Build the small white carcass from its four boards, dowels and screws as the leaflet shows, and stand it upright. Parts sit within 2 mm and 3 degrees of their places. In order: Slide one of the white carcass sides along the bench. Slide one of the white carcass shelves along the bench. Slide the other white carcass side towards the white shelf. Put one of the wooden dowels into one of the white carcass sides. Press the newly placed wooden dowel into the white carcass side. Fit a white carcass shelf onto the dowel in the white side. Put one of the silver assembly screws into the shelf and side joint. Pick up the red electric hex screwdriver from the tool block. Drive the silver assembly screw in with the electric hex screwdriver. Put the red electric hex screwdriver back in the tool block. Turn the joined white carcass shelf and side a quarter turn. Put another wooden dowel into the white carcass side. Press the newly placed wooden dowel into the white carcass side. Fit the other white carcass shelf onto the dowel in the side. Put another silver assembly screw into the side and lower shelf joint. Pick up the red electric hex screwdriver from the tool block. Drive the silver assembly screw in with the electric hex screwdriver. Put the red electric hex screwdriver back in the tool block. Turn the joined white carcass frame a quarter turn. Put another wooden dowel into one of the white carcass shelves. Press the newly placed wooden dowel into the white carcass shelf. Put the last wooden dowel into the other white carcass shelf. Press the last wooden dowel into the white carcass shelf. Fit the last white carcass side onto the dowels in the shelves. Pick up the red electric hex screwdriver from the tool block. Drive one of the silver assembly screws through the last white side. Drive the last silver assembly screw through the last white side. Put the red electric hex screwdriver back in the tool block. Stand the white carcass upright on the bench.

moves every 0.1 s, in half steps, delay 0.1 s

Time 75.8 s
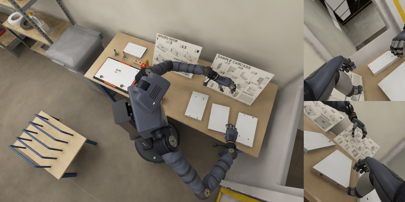C566 R603804316514589543527454585057t515511624i521583625m504583625r487583622l473586609e536751222 L609776383542585469427552543056t515489624i521418625m504417625r488417622l473415609e501762442

L548574457508518502500
L548574459508518502500
L547574461508518502500
L542564466506516501500
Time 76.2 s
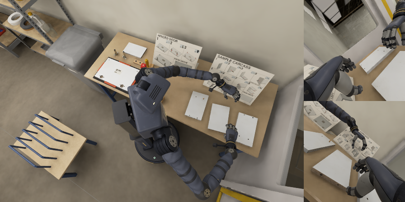C566 R603804316514589543527454585057t515511624i521583625m504583625r487583622l473586609e536751222 L620793373535588468433548556056t515489624i521418625m504417625r488417622l473415609e513763428

L533548472504512501500
L515526487
L502506498502502498500
hold
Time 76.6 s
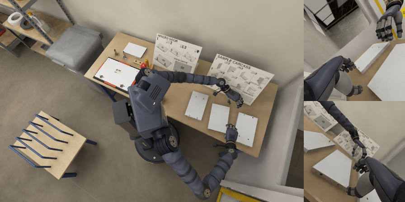C566 R603804315514589543527454585057t515511624i521583625m504583625r487583622l473586609e536751222 L627804367531589467438546564056t515489624i521418625m504417625r488417622l473415609e522762414

hold
hold
R502510502 L500512498
R503520507 L498520498
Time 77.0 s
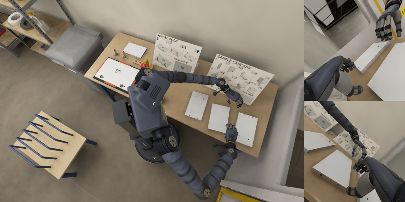C566 R603804316514589543527454585057t515511624i521583625m504583625r487583622l473586609e536751222 L627804368531589467438545564056t515489624i521418625m504417625r488417622l473415609e522762414

R503522507 L497522497
R503518507 L499518496
R501516504 L498516498500498500500
R500514502 L498514498
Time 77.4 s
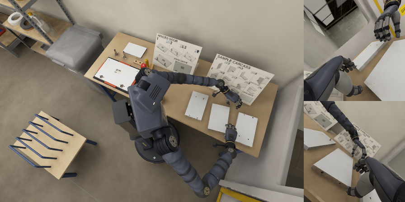C566 R603808317514589543527454585057t515511624i521583625m504583625r487583622l473586609e536754224 L626808367531589467438545564056t515489624i521418625m504417625r488417622l473415609e522764411

R500512500 L500512500
R500510502 L500510498
R503506507 L497506493
R504502511 L496502489
